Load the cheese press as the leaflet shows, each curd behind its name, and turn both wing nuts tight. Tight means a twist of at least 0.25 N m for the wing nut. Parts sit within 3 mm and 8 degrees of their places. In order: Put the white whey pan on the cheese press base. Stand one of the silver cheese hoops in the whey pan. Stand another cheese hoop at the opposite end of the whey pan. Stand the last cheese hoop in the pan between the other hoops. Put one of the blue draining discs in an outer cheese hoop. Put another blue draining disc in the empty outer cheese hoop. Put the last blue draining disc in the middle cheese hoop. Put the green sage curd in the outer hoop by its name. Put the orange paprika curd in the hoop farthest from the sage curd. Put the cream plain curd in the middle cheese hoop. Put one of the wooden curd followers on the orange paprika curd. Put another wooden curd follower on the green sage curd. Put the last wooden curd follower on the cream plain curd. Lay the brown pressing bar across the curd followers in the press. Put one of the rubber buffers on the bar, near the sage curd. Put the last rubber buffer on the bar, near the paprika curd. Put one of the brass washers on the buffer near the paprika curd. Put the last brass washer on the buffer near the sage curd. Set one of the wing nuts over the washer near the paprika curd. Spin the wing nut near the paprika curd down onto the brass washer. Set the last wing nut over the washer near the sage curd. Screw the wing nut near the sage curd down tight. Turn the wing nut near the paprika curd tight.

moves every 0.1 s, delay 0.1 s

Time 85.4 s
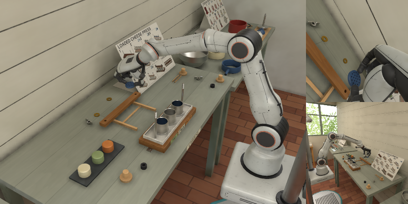C534 R474701586508593535406496533024t523535655i524596657m509564590r486561580l469559572e582612504

R539499463
R540500464499502499500
R540501463499502499500
R540502463499503498500
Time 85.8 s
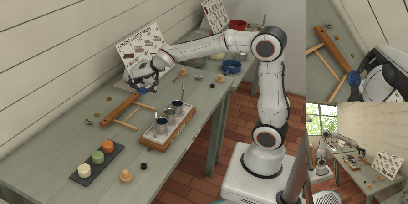C534 R488701572509593535407496535024t523534655i524596657m509564590r486561580l469559572e599605492

R540504464
R539506464498502498500
R539508464498502499500
R537509465499502499500
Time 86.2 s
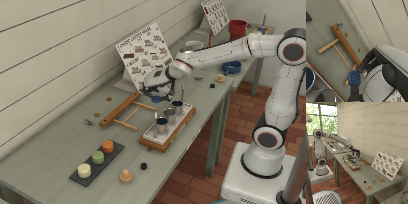C534 R507703555510593534408496538024t523534655i524596657m509564589r486561580l469559572e616603482

R533508470499502498500
R525506477499502498500
R516505485
hold
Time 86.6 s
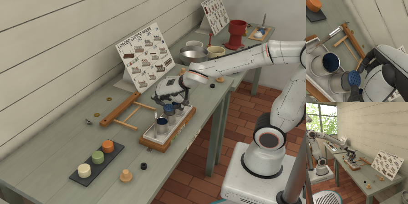C534 R520706543511593534409496540024t523534655i524596657m509564589r486561580l469559572e632605475

R501501499
Rt501504499
Rt500503499i500497498m500500502r500499501l501499501
R500501500498500500500i500497499m500499504r500499503l501499503
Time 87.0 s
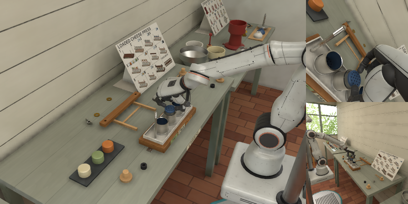C534 R521706542512593533409498541024t523534655i524596657m509564590r486561580l469559572e633605475

R500502500496500502500m500499505r500499504l501499504
R500504501494500503500m500499504r500499503l501499503
R501504502494501503500
R501504502495500503500
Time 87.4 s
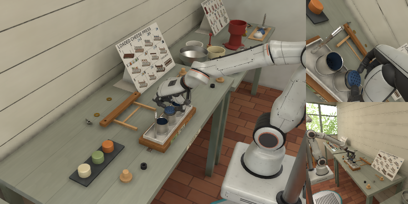C534 R520708542510596527409498541024t523534655i524596657m509562595r486559584l470557576e632605474

R501504501496500503500
R500504501m500500501r500500501l500500501
R500504500
R500503500
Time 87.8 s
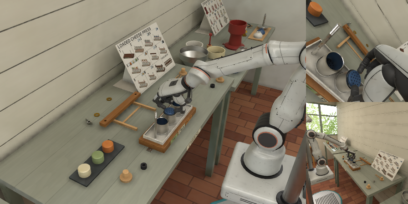C534 R520710542507597523409497541024t523534655i524596657m509562596r486559585l469557577e631605473

hold
hold
Rt500502500i500498499
Rt500501500i500499500
Rt500499500i500501500
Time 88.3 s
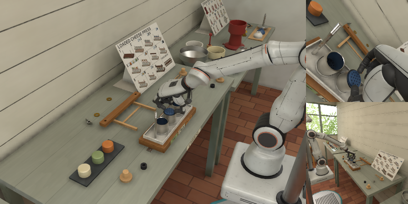C534 R520710542507597523409497541024t523534655i524596657m509562596r486559585l469557577e631605474

Rt500498500i500502500
Rt500497500i500503500
Rt500497500i500503500
Rt498494506i498507504m500500501r500500501l500500501
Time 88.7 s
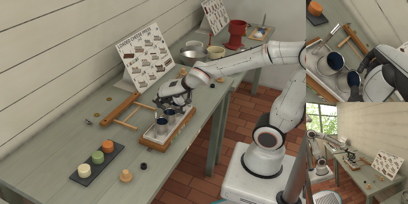C534 R520710542507597523409497541026t523533655i524598657m509562596r486559585l469557577e631605474

Rt502489514i497510511m500500505r500500503l500500502
R501501500t501490514m500500507l500500504
Rt498494509i499503505m500500506r499500503l500500502
Rt497498501i500499500m500500504r499500503l500500502
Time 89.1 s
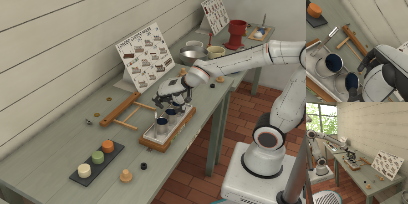C534 R520709542507597523409497541039t523525666i521608667m509562601r486559588l469557580e631605474

Rt498501498r500500503l501500502
R500497500t500502498
R499487499r500499502l501499502
R497476498
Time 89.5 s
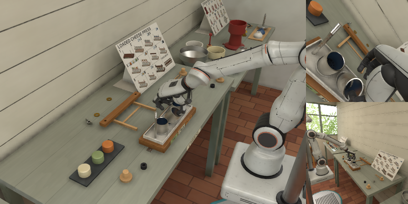C534 R520710542507597523409497541039t521524667i521608667m509562605r486559591l469557582e631605474

R492475494r500499501
R489482491t500500499r500499501l501499501
R492491493r500499501
R497496498
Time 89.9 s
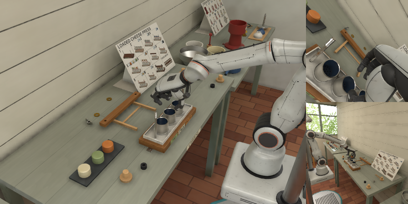C534 R518702540507597523409496541038t521526666i521607667m509562605r486558593l470556584e634605473

R500500500
hold
hold
Rt501495503i501505504m500500506
Rt505483509i504519511m499504529
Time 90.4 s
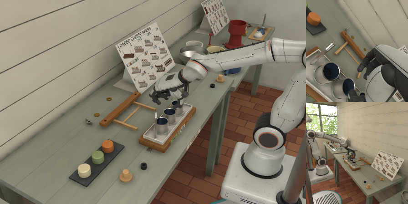C534 R516700539507597523409497541037t521526665i521607667m509562605r486557594l470555585e633605474

Rt500473511i508531511m498533559
Rt498470507i507528505m499567561
Rt496479501i508518499m502578538
Rt502488498i506509498m502552511
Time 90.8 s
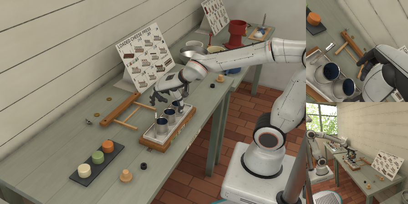C534 R516700539507597523409497541098t522497677i528640679m506595667r486557594l470555585e633605474

Rt500494498m501524500
hold
Rm500503500
hold
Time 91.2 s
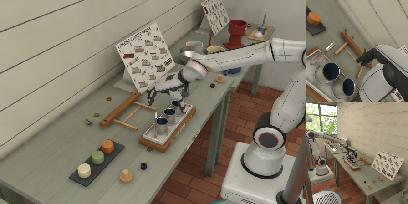C534 R516700539507597523409497541136t522485675i534648677m509648677r486557594l470555585e633605474

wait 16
R488500497499499500500t500510502i500493501m500496500
R475500494498498501500t500515502i500487501m500490500
R463500492497497501500t500517501i500486501m500487500
R456500491497496501500t500512500i500488500m500487500
